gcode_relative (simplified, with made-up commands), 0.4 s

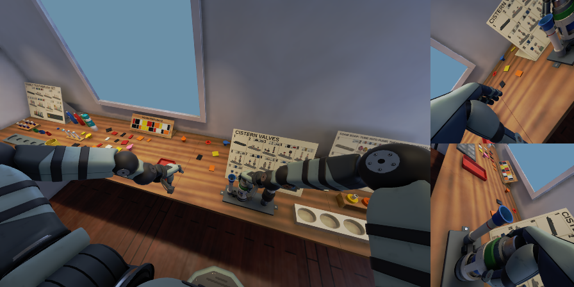R 509 -14 135, 0 0 -100, 73 69 0, 48, tips 13 9 105, 18 71 105, 3 69 106, -11 61 102. L 416 288 192, 0 -1 -100, -100 9 0, 81, tips 13 10 103, 18 -89 104, 3 -89 105, -11 -90 102. Base. Head 16 44. Camera 134 25 751, 69 20 -70, 28 -96 0

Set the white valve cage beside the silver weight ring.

T1 G91 G1 X0.3 Y-0.1 Z23.2 A0.0 B0.0 C0.0 S33.0
T1 M100 (thumb) -0.7 -4.5 1.9
T1 M100 (index) -0.3 2.3 0.4
T1 M100 (middle) 0.4 1.0 -0.2
